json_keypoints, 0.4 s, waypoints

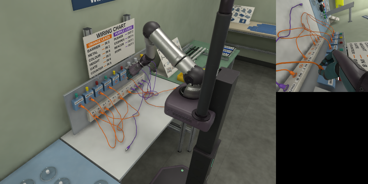R 597 -106 241, 59 0 -81, 0 100 0, 1, tips 12 36 124, 16 58 126, 7 45 63, -10 43 56, -22 41 51. Base. Camera -252 930 1055, 49 -66 -58, -81 -59 0
{"arm": {"points": [525.6, -106.3, 337.7, 596.7, -116.4, 241.0, 596.7, -95.9, 241.0], "thumb": [11.7, 36.2, 124.1], "index": [16.2, 58.4, 126.1], "middle": [6.8, 45.0, 62.6], "ring": [-10.4, 42.6, 56.1], "little": [-21.8, 41.4, 51.2]}, "base": [0.0, 0.0, 0.000]}

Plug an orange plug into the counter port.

{"arm": {"points": [535.4, -105.5, 337.8, 606.8, -115.6, 241.4, 606.8, -95.5, 241.4], "thumb": [18.8, 67.2, 109.5], "index": [22.0, 26.0, 109.9], "middle": [6.8, 45.0, 62.4], "ring": [-10.6, 43.0, 55.8], "little": [-21.0, 40.5, 52.1]}}
